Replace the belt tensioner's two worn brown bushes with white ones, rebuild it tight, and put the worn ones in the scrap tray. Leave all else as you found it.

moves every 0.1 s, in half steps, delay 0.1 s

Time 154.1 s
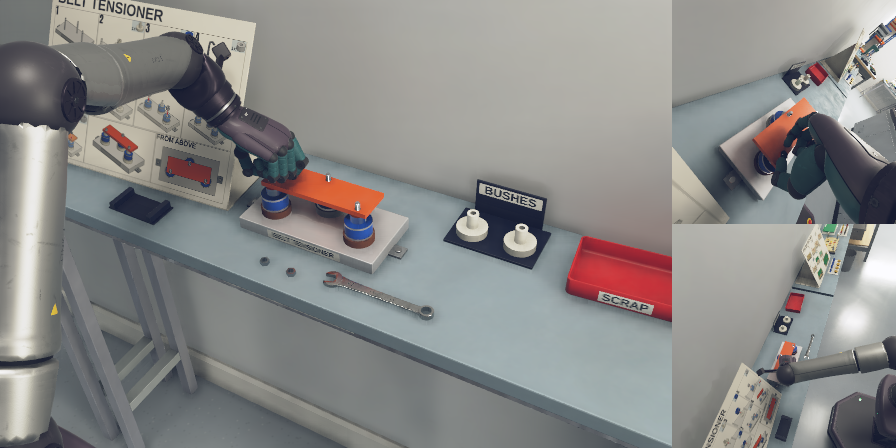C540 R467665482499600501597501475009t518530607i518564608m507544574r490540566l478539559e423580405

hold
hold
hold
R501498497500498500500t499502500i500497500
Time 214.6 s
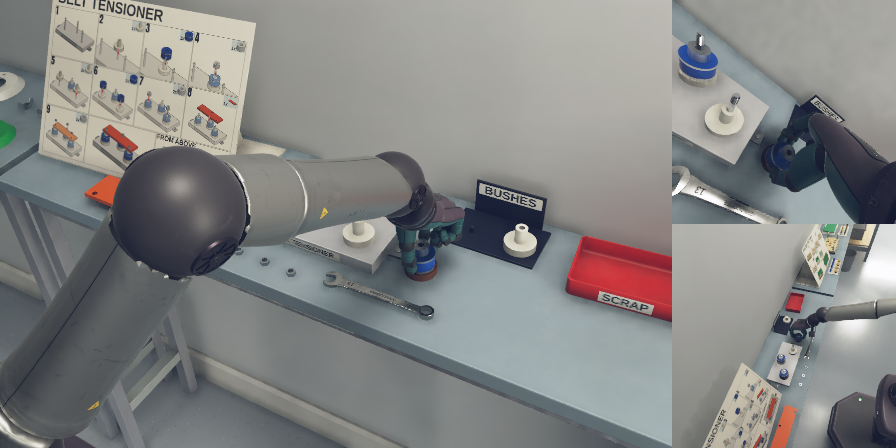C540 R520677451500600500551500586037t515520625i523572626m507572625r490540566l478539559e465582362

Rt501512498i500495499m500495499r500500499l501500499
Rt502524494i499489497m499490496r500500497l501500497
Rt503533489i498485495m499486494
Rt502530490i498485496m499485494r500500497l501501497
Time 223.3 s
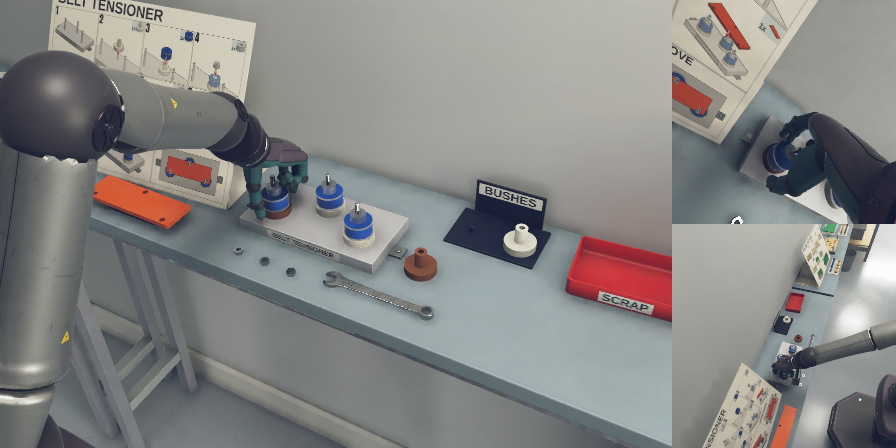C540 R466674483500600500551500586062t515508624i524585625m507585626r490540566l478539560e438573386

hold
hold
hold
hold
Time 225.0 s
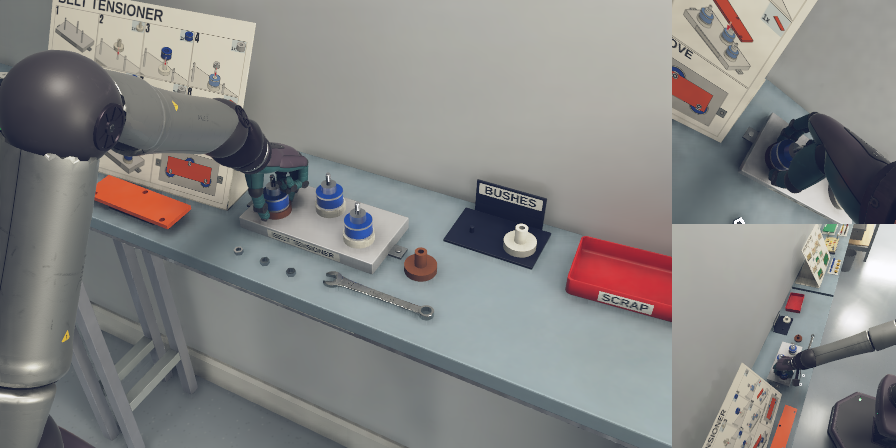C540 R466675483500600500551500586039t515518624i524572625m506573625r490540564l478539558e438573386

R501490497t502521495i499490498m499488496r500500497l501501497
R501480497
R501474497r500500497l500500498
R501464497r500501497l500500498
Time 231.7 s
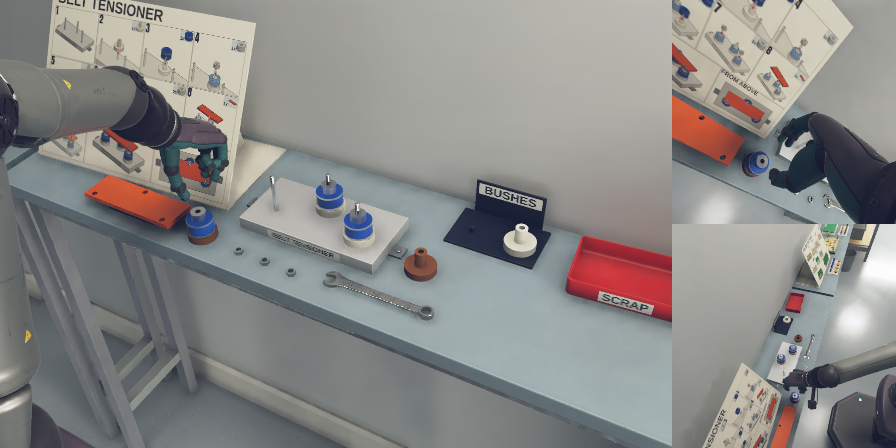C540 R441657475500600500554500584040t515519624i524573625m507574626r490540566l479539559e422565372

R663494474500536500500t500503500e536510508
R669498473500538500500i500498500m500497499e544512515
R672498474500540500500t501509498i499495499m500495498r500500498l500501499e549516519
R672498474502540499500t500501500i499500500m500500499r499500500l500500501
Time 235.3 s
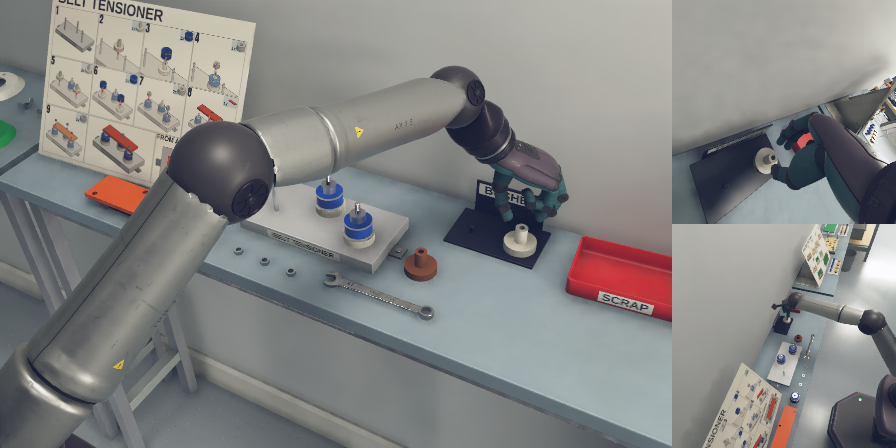C540 R558667460500600500600500508030t515525624i524569625m506570625r490540566l479539560e467598395

R499542498
R500542500
R497534499
R497526499
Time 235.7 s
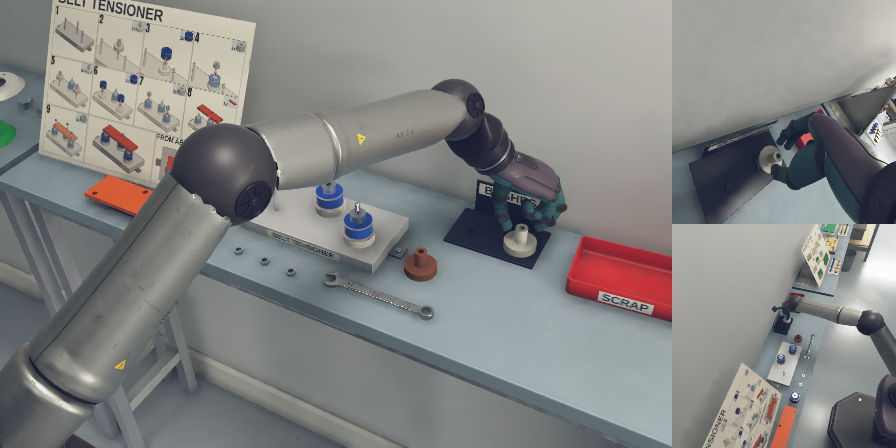C540 R558673460500600500600500508030t515525624i524569625m506570625r490540566l479539560e467599396

R497516499
hold
R499502498
hold
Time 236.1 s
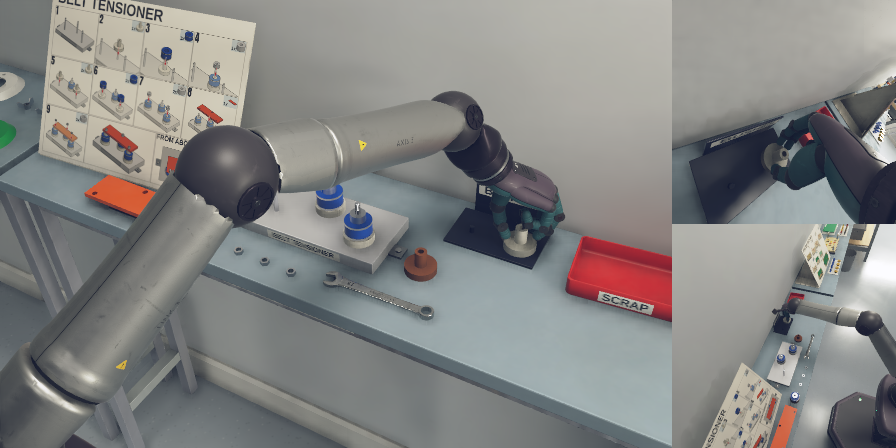C540 R558676460500600500600500508030t515525624i524569625m506570625r490540566l479539560e468600396

hold
Rt500506500i500496500m500495500
hold
Ri500495500m500495500
Rt500504500i500495500m500495500
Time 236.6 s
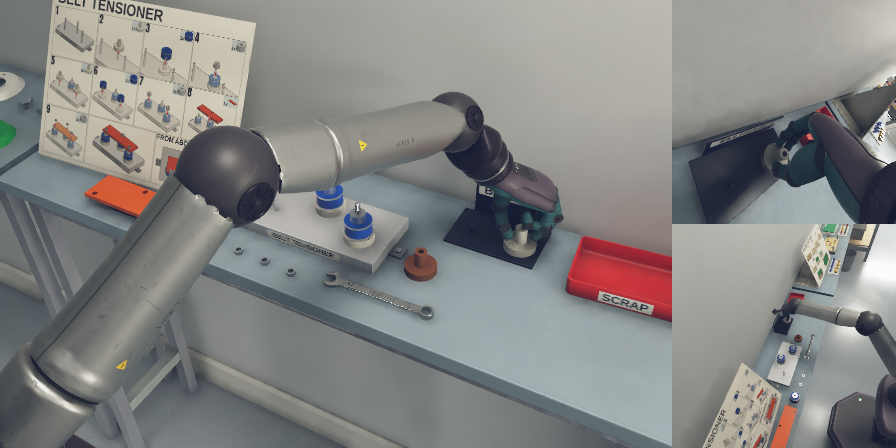C540 R558676460500600500600500508021t515530624i524566625m506565625r490540566l479539560e468600396

Rt500504500i500495500m500495500
Rt500504500i500495500m500495500
Rt500505500i500495500m500495500
Rt500499500i500495500m500500499
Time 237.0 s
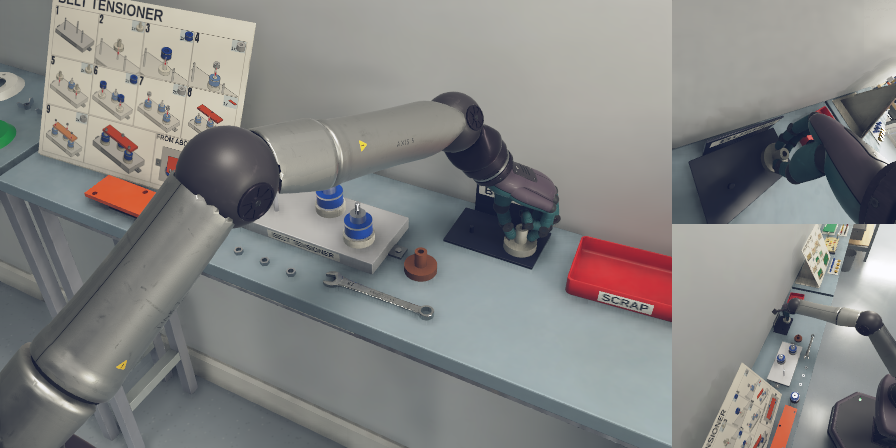C540 R558676460500600500600500508013t515533625i524560625m507561626r490540566l479539560e468600396

Rt500503499i500499500m500498499
Rt500508497i499498499m500496498r500500499l500500499
Rt501514496i499497498m499494498r500500497l501500497
Rt501511497m499495498
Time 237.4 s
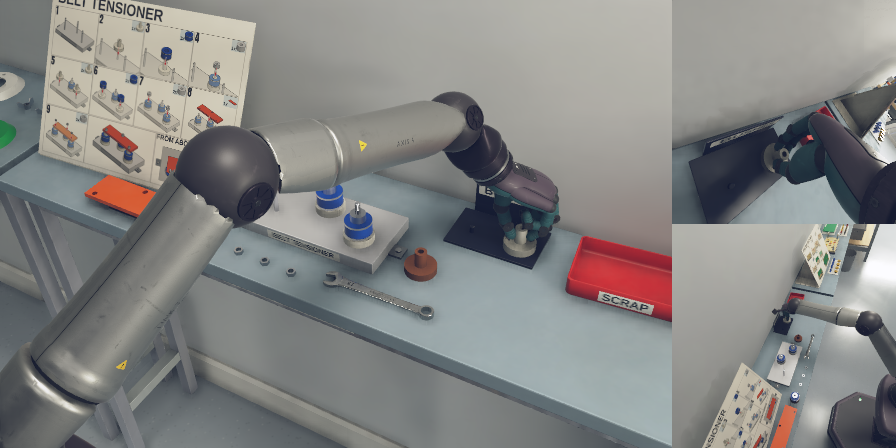C540 R558676460500600500600500508010t515534624i524558625m506560625r490540565l479539559e468600396

R499496498r500500497l501501497
R499490498r500500497l501501497
R499484498i499495498r500500497
R497478499
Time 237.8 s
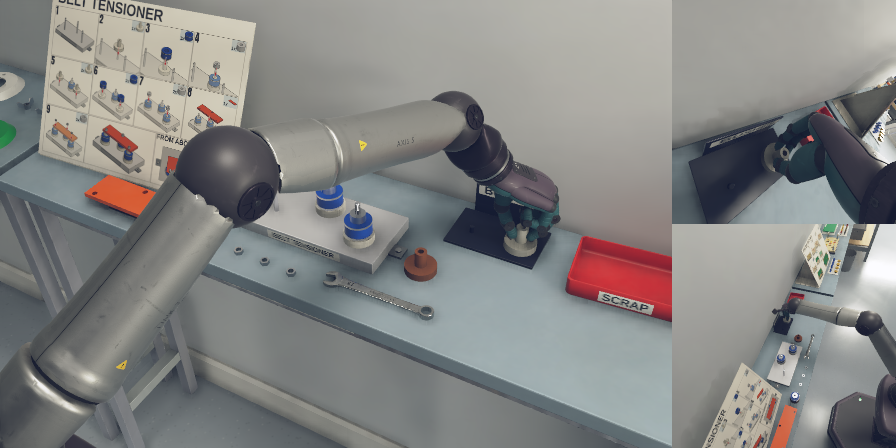C540 R558675460500600500600500508010t515535624i524559625m506560625r490540561l479540555e468600396

R497470499m500495498r500500497l500500498
R497462499t501510497l500500498
R499456498r500501497l500500498
R499452498m500494498l500501499
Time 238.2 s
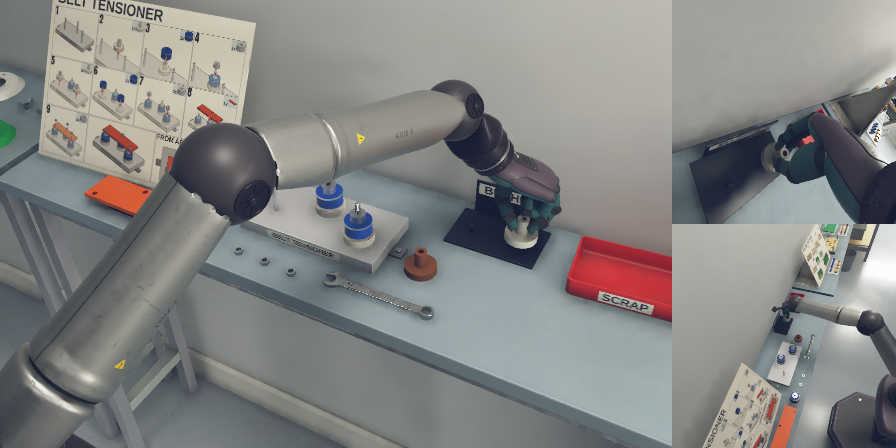C540 R558670460500600500600500508009t515535624i524558625m506560625r491540558l479540552e467598396

R499458498t501511497i499495499l500501499
Rr499501499
Ri499494498l500501499
Rr499501499
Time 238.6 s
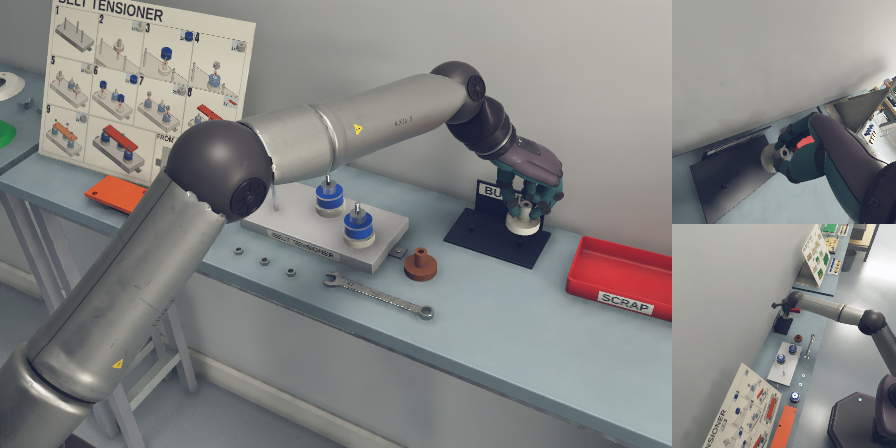C540 R558665460500600500600500508009t515535624i524558625m506559625r490542557l479541551e466597395

Rt501512496r500502499
hold
R499492498m500494497
R497468499t502512496i498494498
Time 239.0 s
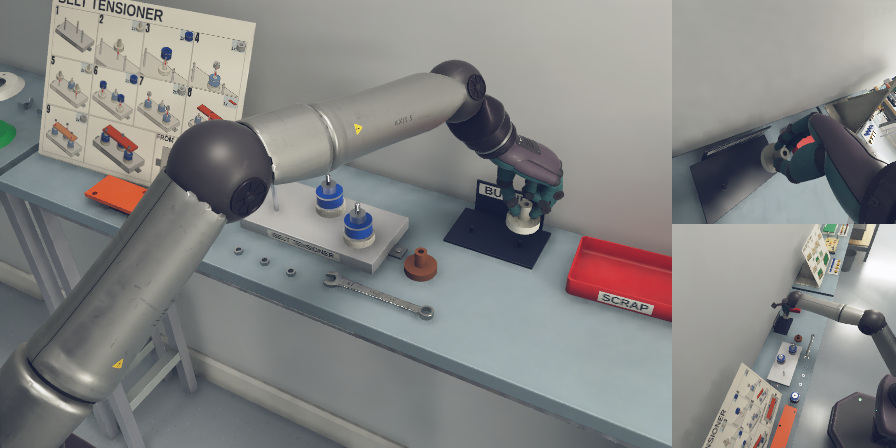C540 R558665460500600500600500508009t515535624i524558625m506559625r490543556l478542551e466597395

R491440500500498500500
R461424507500490500500
R425426517500478500500e461442469
R389446525500468500500
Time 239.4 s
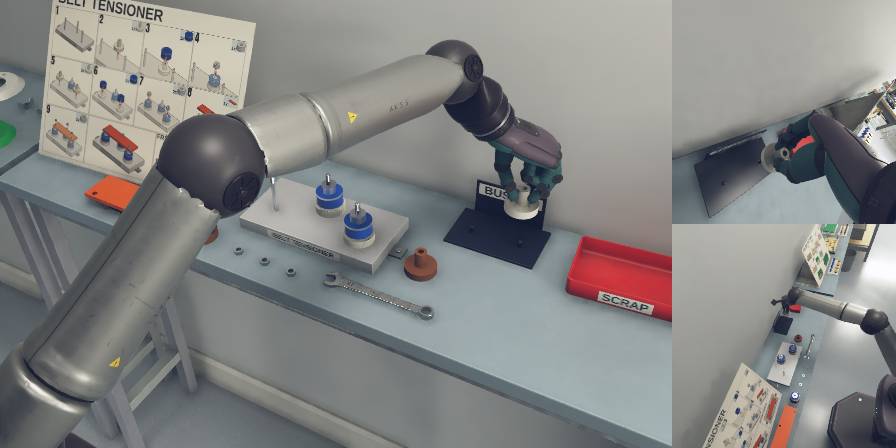C540 R553655461500600500599500512009t515535624i524558625m506559625r490543556l478542551e463592393

R369470531500462500500
R357488533500458500500
R353496535500456500500
R351498534500456500500
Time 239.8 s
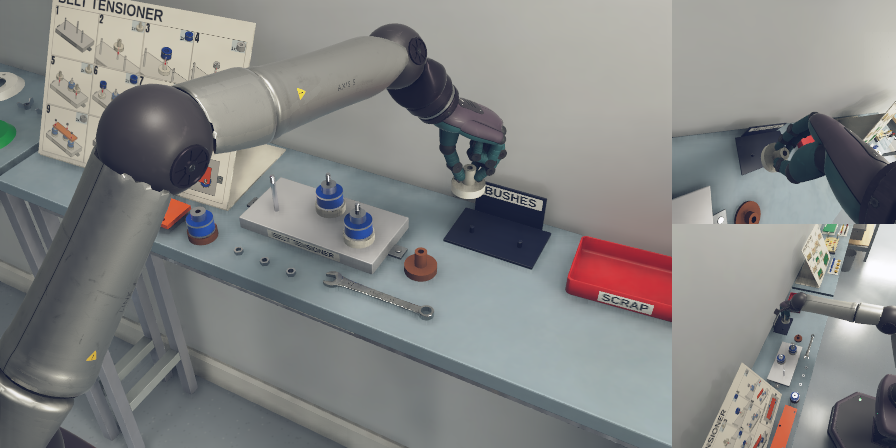C540 R532651467500600500594500534009t515535624i524558625m506559625r490543556l478542551e453581386

R352498533501456502500
R352498536501456502500
R352498536501456502500e461468469
R352498536500456500500e464474471
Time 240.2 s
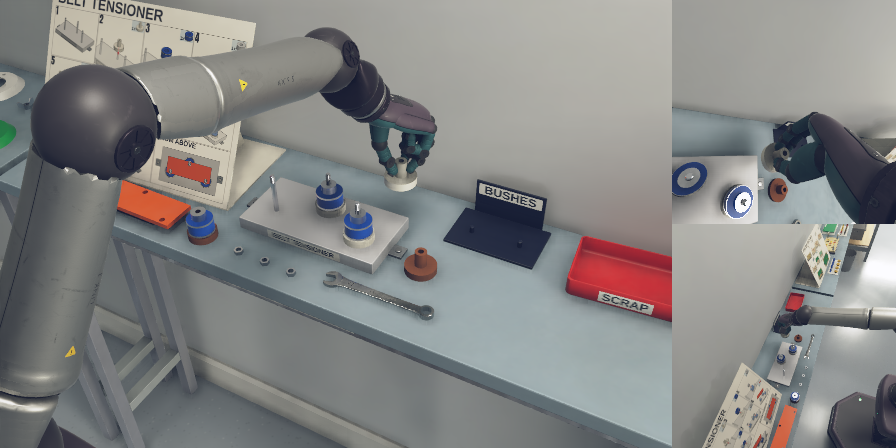C540 R508651472500600500583500556009t515535624i524558625m506559625r490543556l478542551e444574381

R352498533500456500500
R352498533500454500500
R355498534499456503500
R363498532501458502500
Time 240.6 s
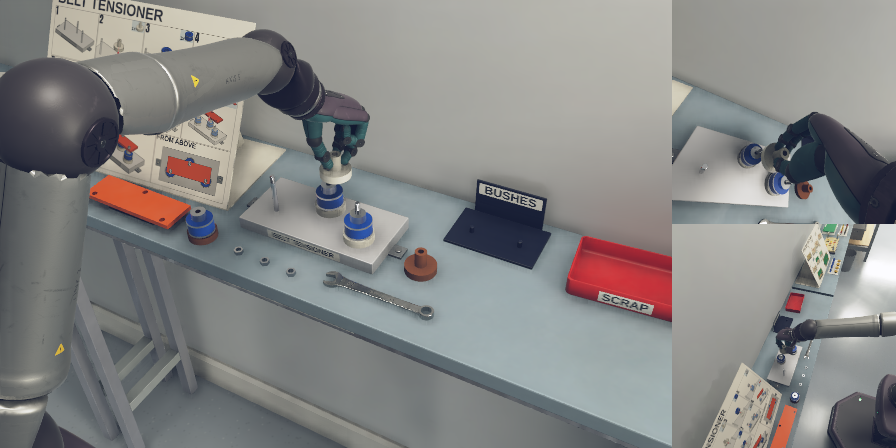C540 R485651478500600500567500574009t515535624i524558625m506559625r490543556l478542551e438570377

R377500529501462502500
R405506521500472500500
R437512513500480500500
R466516504
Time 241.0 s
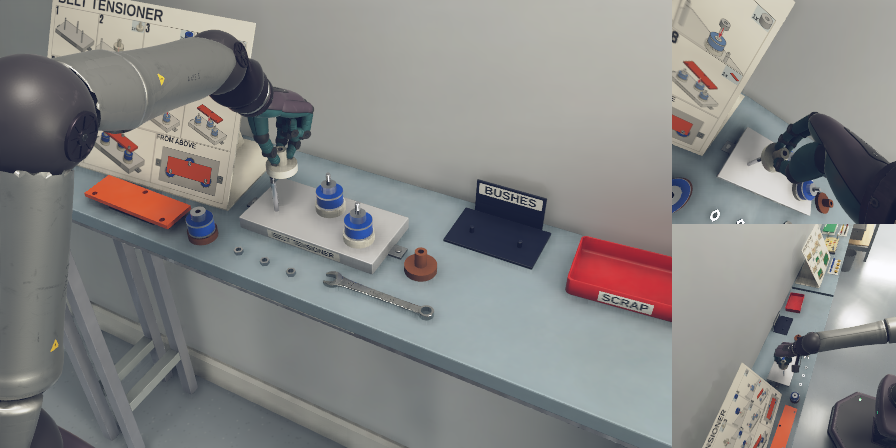C540 R469652482500600500554500584009t515535624i524558625m506559625r490543556l478542551e436569376

R485514501
R495512498
R499510498
hold
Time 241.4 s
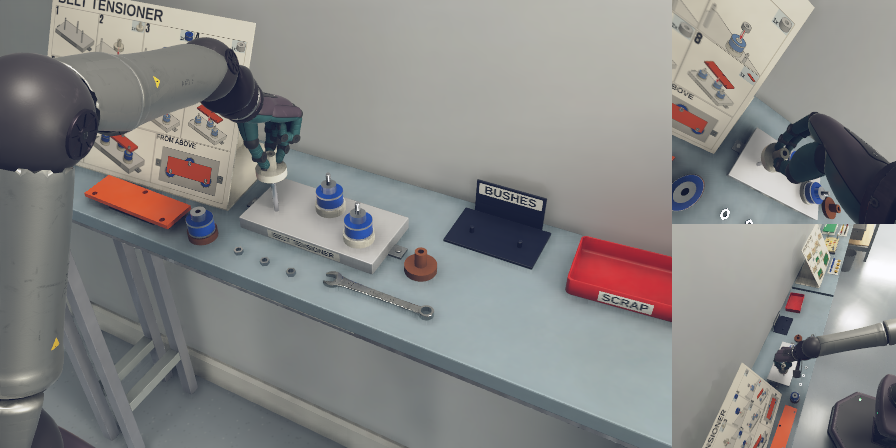C540 R466655483500600500551500586009t515535624i524558625m506559625r490543556l478542551e436569377

R501504497
hold
hold
R501502497
R501500497
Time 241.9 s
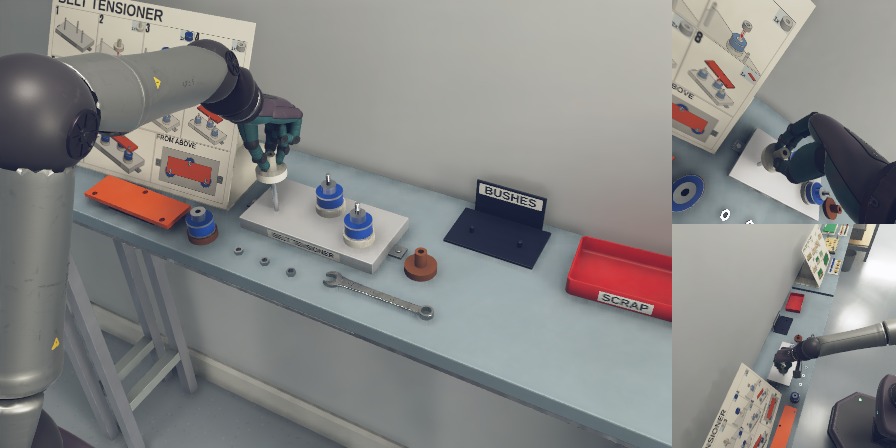C540 R466655483500600500551500586009t515535624i524558625m506559625r490543556l478542551e436569377

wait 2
R501500497
R499500498
hold
R498500496
R500500496
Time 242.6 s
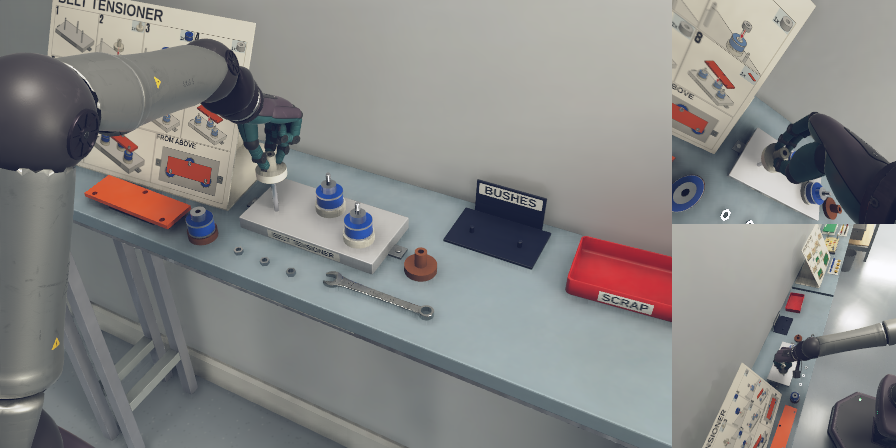C540 R466655483500600500551500586009t515535624i524558625m506559625r490543556l478542551e436569377

R501500493
hold
R504500495
hold
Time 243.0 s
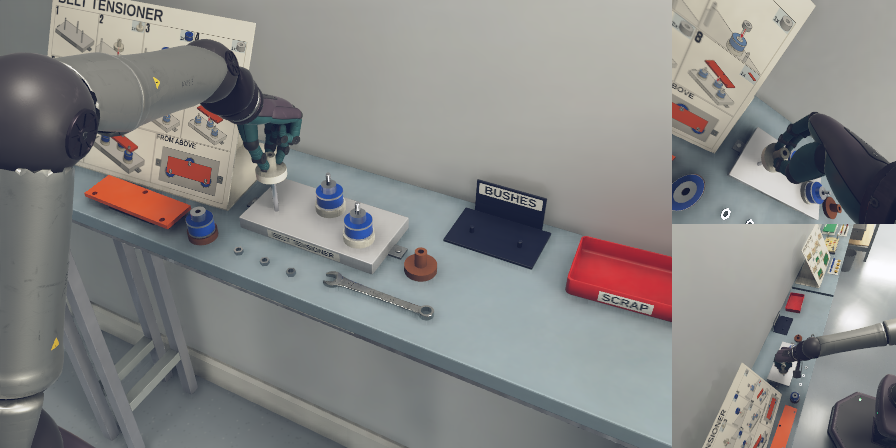C540 R466655483500600500551500586009t515535624i524558625m506559625r490543556l478542551e436569377

R504496500
R501496502
hold
R498498501
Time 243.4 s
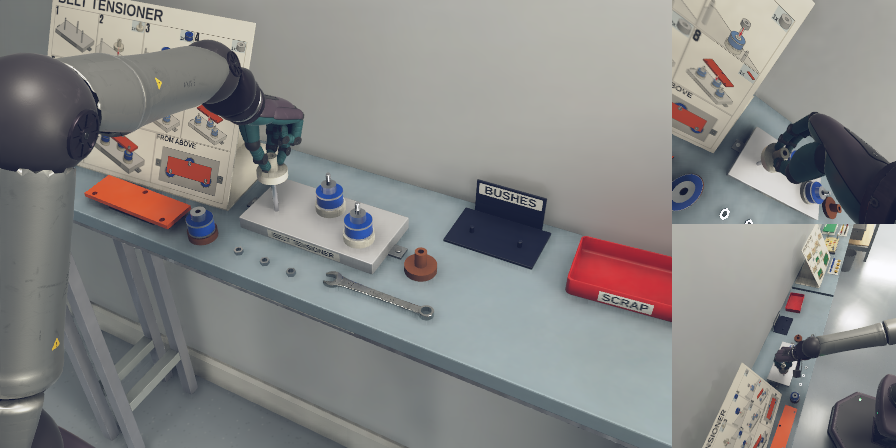C540 R466655483500600500551500586009t515535624i524558625m506559625r490543556l478542551e436569377

R498500496
R498502496
hold
R499502498
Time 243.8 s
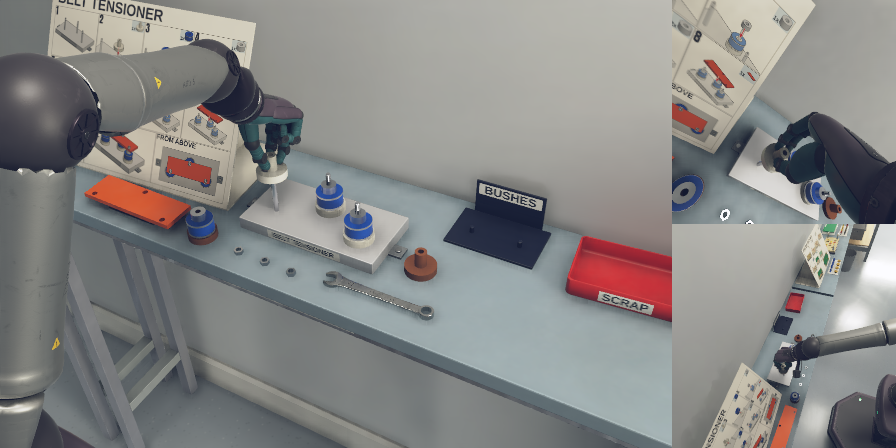C540 R466655483500600500551500586009t515535624i524558625m506559625r490543556l478542551e436569377

hold
hold
R501500497
hold
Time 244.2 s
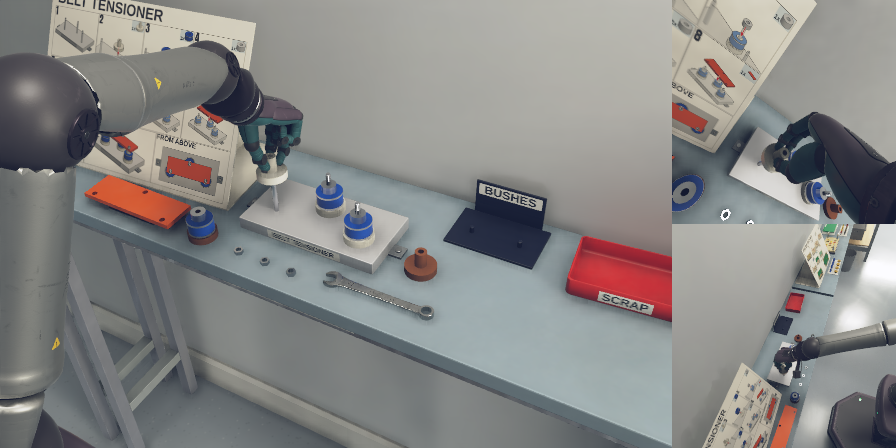C540 R466655483500600500551500586009t515535624i524558625m506559625r490543556l478542551e436570378

hold
hold
hold
R501498497
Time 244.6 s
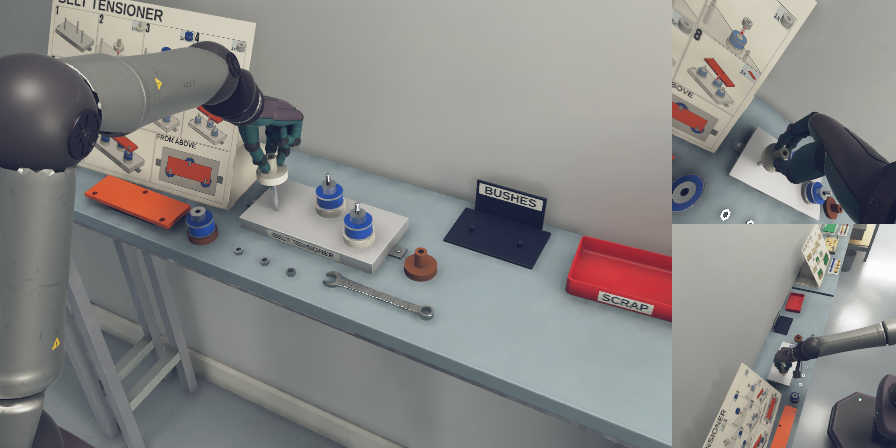C540 R466655483500600500551500586009t515535624i524558625m506559625r490543556l478542551e436570378

Rt501512496i499492497m500495498
hold
hold
R501512497
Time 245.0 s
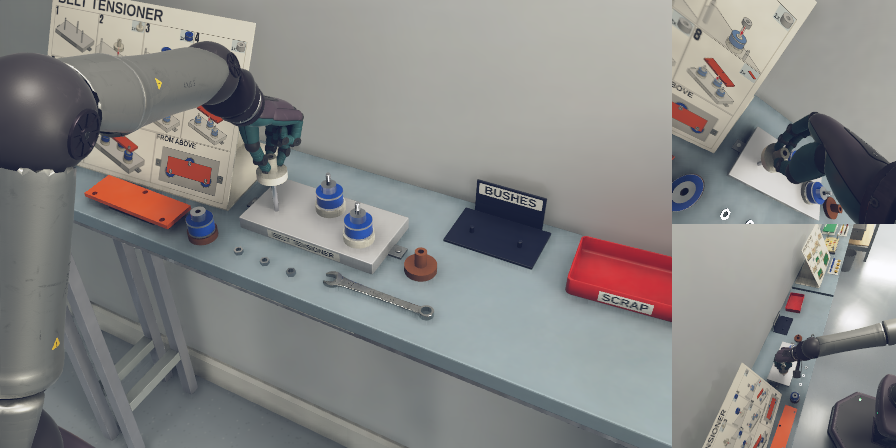C540 R466655483500600500551500586009t514535624i524558625m506559625r490543556l478542551e436570378

R501528497
R501546497
R499556498
R499562498
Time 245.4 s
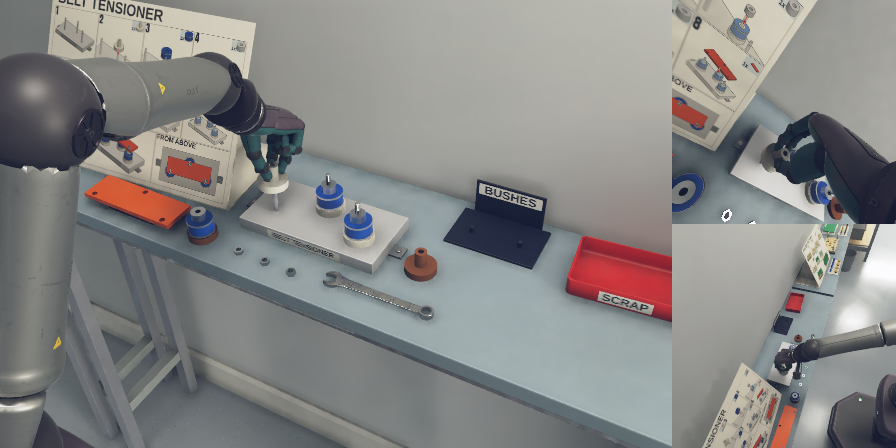C540 R466660483500600500551500586009t514535624i524557625m506559625r490543556l478542551e436570379

R501562497
R501552497
R501538497
Rt503513496i498494498
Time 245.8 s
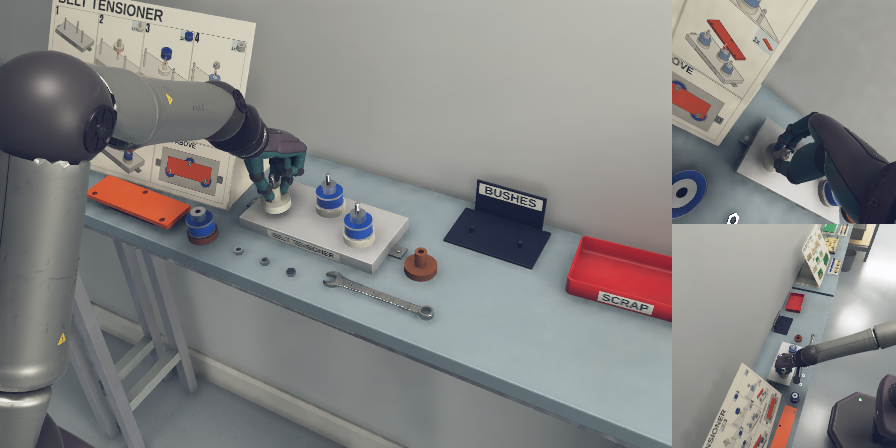C540 R466670483500600500551500586009t514534624i524557625m506559625r490543556l478542551e437572384

hold
R501502497
hold
hold
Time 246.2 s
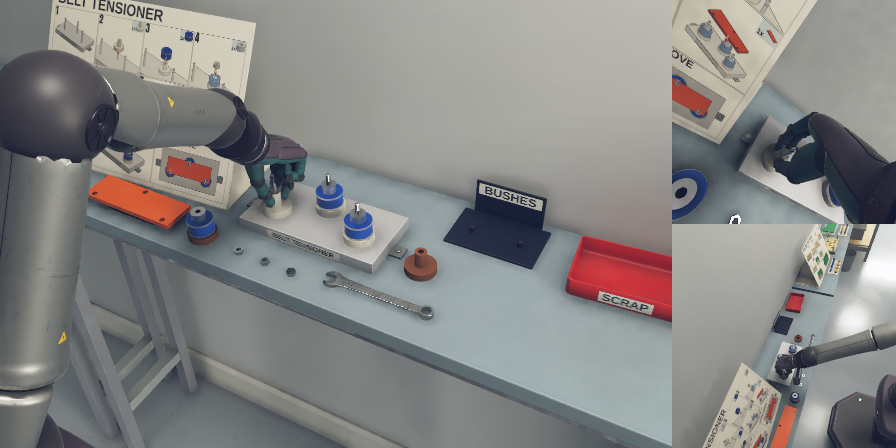C540 R466672483500600500551500586009t515534624i523557625m506559625r490543556l478542551e437572384

Rt501507498i499497499m500498499
R502496499t499500500i500499500m500499500
Rt500498500i500502500m500502500
R501494497t500496500i500504500m500504500
R499488498t501491500i500510500m500510500r500499502l500499501
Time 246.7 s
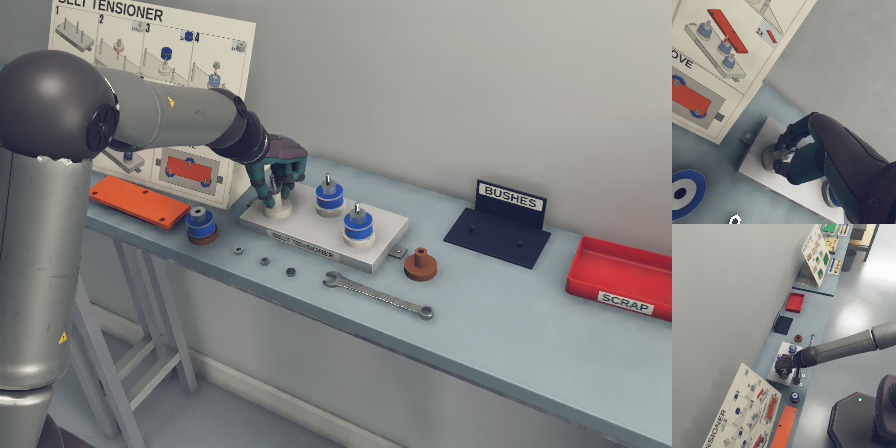C540 R466671483500600500551500586014t514531624i523560625m506561625r490543556l478542551e437572384

R499482498i500510500r500500504l501497503
R499472498t501495500r500499505l500498505e506496486
R501464497t500499500i500502500r500497505
R501458497r500497504l500500502
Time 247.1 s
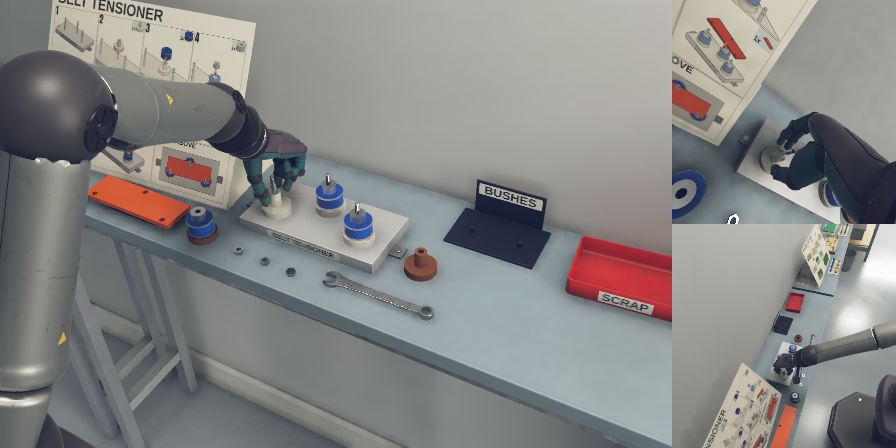C540 R466669483500600500551500586030t515524624i524569625m506569625r490542560l478539555e437572383

R499460498r500498503l501500502
R498472496r500500502
Rr500500502
R501494497l500500502
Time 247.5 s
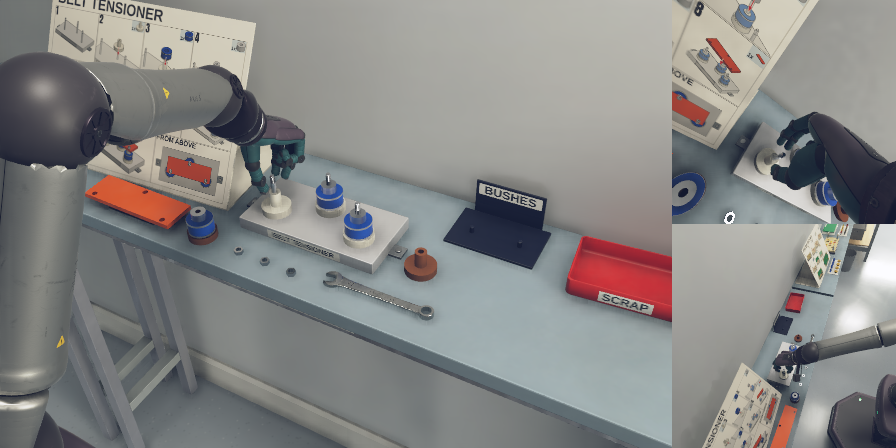C540 R466663483500600500551500586030t515524625i524569625m506570625r490540564l479539557e437571380

Rr500500502
Rl500500502
hold
R495486496t500488500i500512500m500512500
R488464495t500487500i500513500m500513500
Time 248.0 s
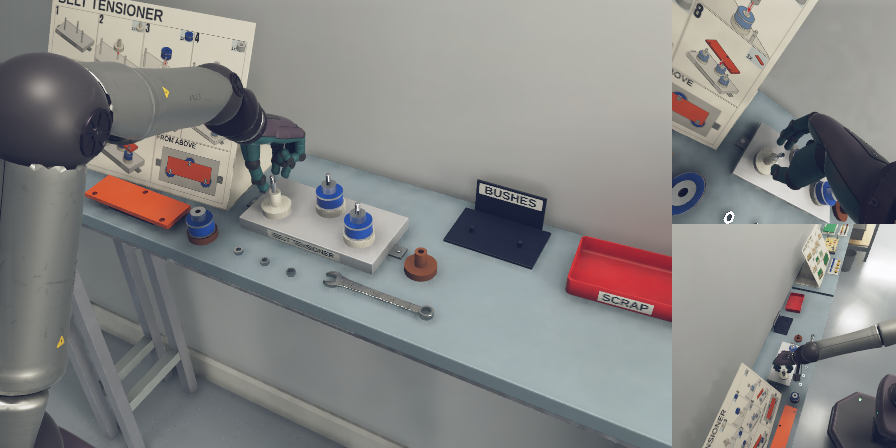C540 R466663483500600500551500586035t515522625i524571625m506572625r490540566l479539560e437571380

R465452489i500511500
R430458483
R396474474
R373488470
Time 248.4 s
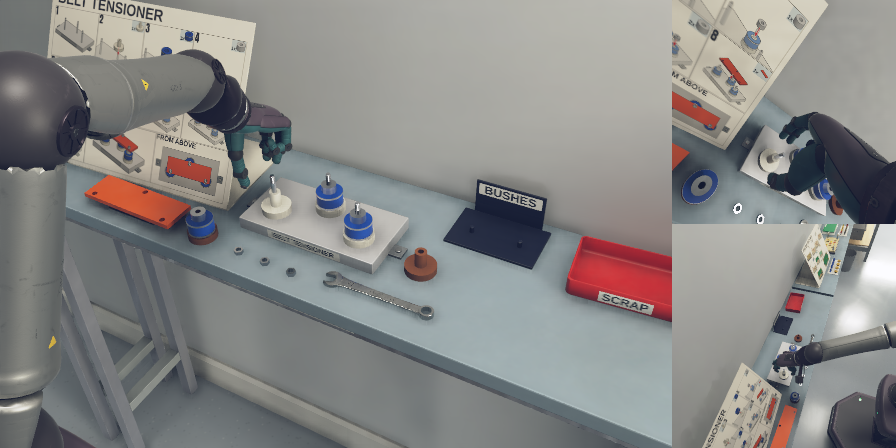C540 R457656481500600500551500586056t515512625i524582625m506583625r490540566l479539560e431568376

R375508469
R392532472
R423552480
R455560488
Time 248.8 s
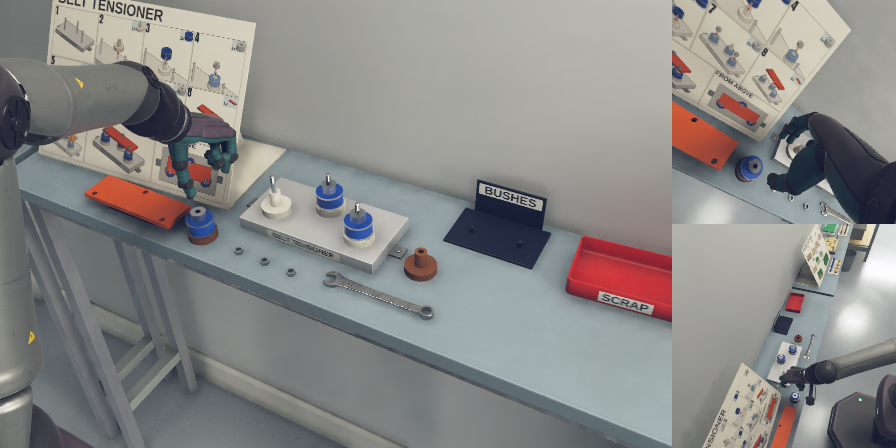C540 R440659477500600500551500586056t515511625i524582625m506583625r490540566l479539560e424565373

R478550493
R493532495
hold
hold
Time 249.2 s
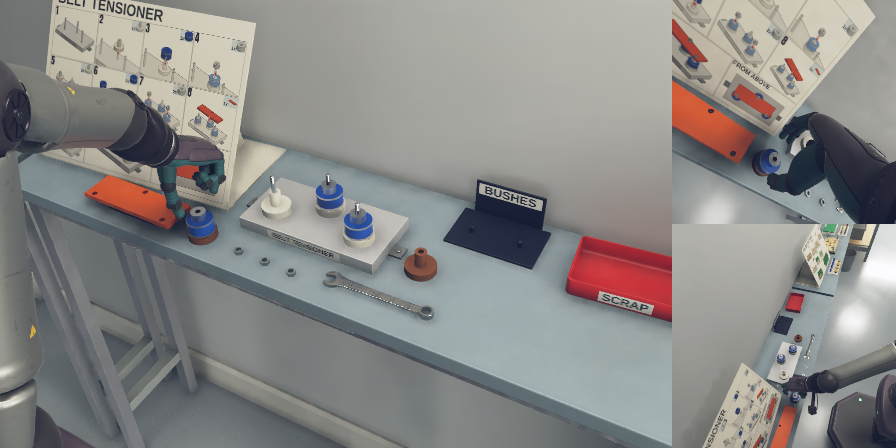C540 R436666476500600500551500586056t515511625i524582625m506583625r490540566l479539560e423566376

hold
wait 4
R503516496
R503534496
R502546495
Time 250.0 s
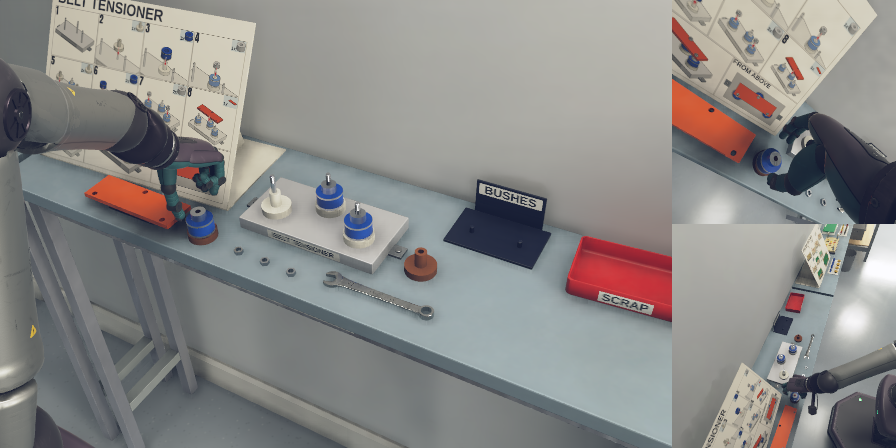C540 R436667476500600500551500586056t515511625i524582625m506583625r490540566l479539560e423566377

R502548495
R500540496
R501530497
R499518498
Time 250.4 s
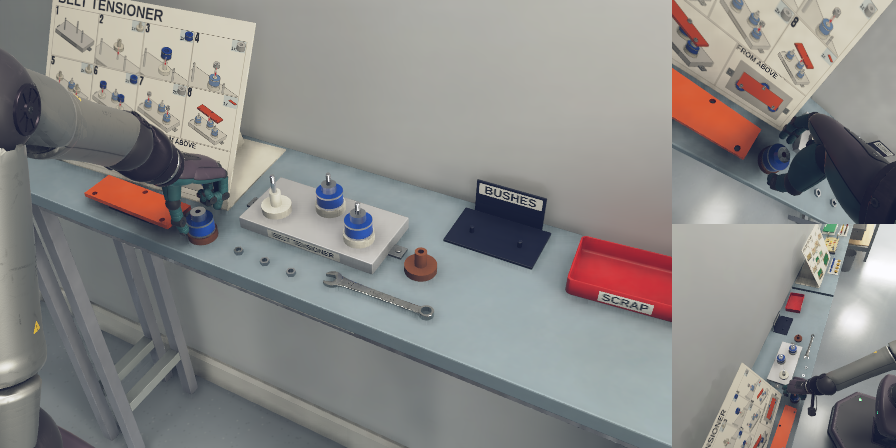C540 R437674476500600500551500586056t515511625i524582625m506583625r490540566l479539560e423568381

R501510497
hold
hold
hold
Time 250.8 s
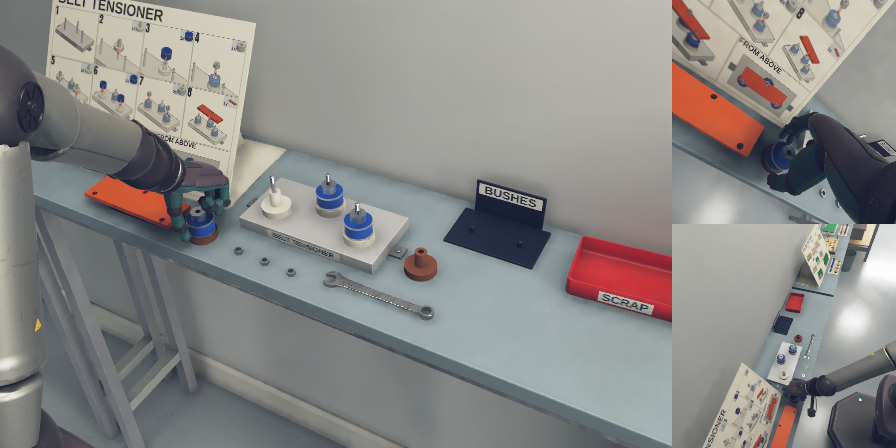C540 R437677476500600500551500586056t515511625i524582625m506583625r490540566l479539560e423568383

Rt500506500i500495500m500495500
hold
Ri500495500m500495500
Rt500504500i500495500m500495500
Rt500504500i500495500m500495500
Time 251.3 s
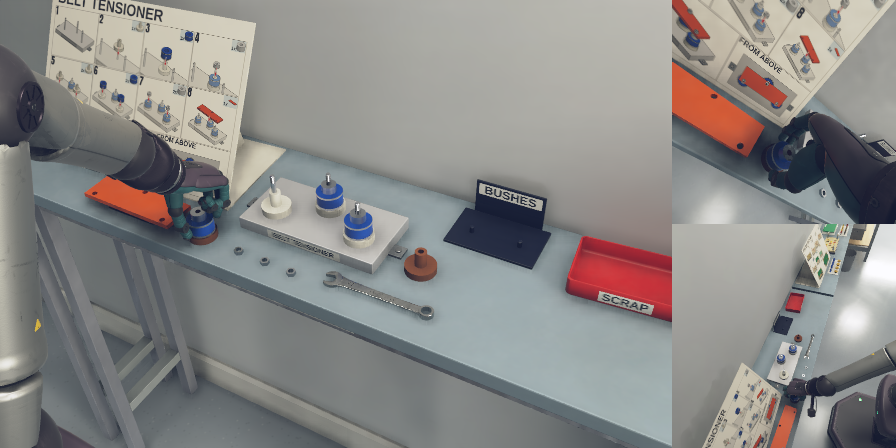C540 R437677476500600500551500586046t515517625i524577625m506578625r490540566l479539560e423568383

Rt500504500i500495500m500495500
Rt500504500i500495500m500495500
Rt500505500i500496500m500495500
Rt500500499i500498500m501500500
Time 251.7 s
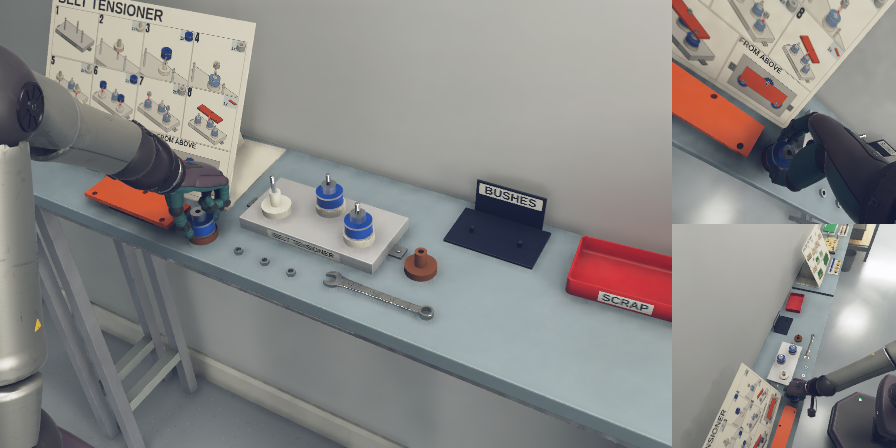C540 R437677476500600500551500586036t515520625i524571625m506572626r490540566l479539560e423568383

Rt501512497i499496499m500495498r500501498l500500499
Rt502524494i499490498m500490496r500500497l501500497
Rt503532490i498486496m499485494r500500497
Ri498485496r500500497l501501497
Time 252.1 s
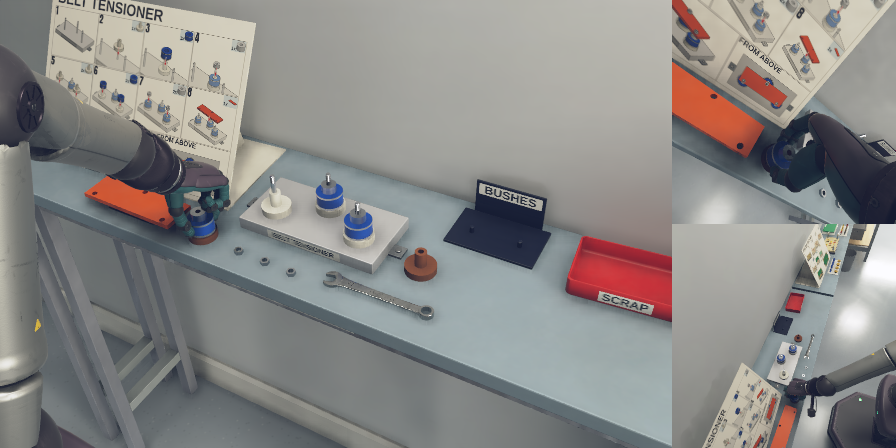C540 R437677476500600500551500586033t515522624i524570625m506571625r490540565l479539558e423568383

R501494497t503530490i498484496m499483494r500500497l501500497
R501488497r500500497l500500498
R501480497r500500497l500500498
R501476497
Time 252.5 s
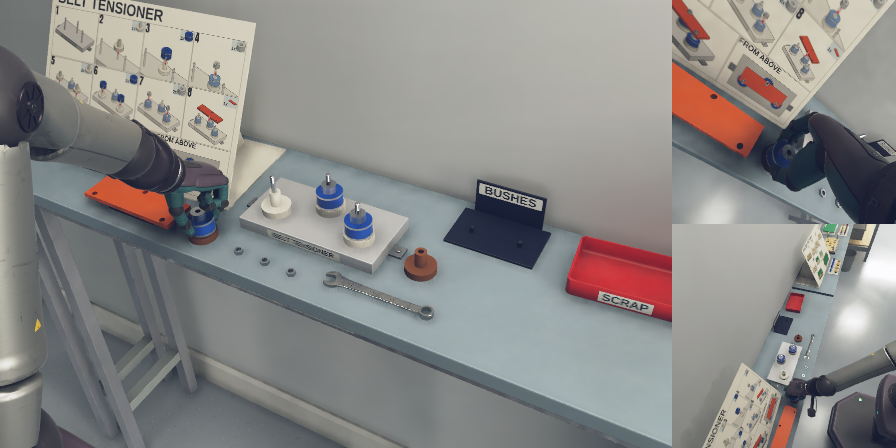C540 R437677476500600500551500586032t515523624i524569625m506570625r490540561l479539555e423568382

R501468497r500501497l500501498
R501462497
R501456497e506494474
R499456498t502531490m500485495r499501499l500501499
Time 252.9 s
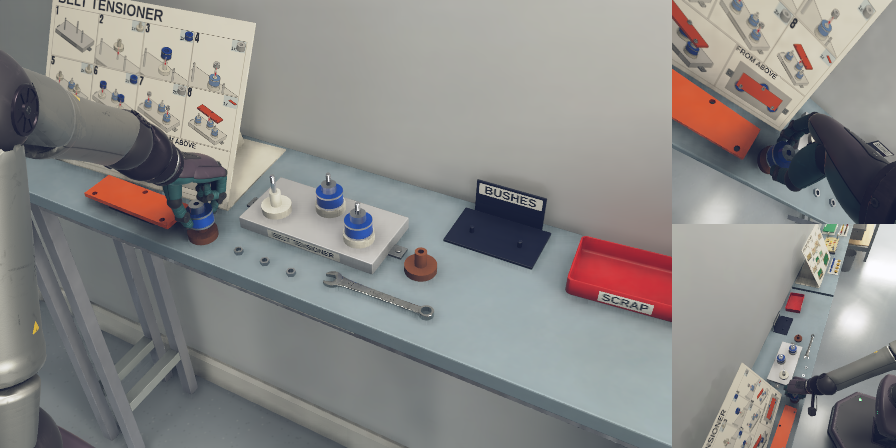C540 R437672476500600500551500586032t515523624i524569625m506570625r491541558l479540552e423567378

R501466497
hold
Rm500484494r500501499l500501499
R501496497
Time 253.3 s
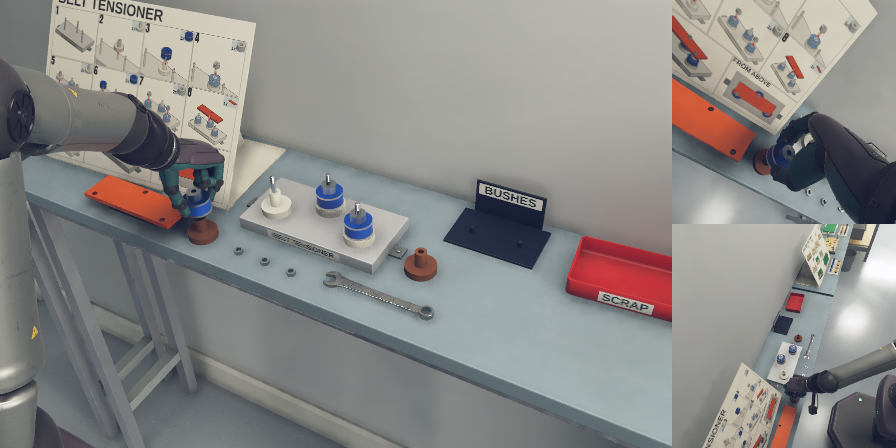C540 R437667476500600500551500586032t515523624i524569625m506571625r490541557l478541552e424566376

hold
hold
R501486497
R501470497
R504454498
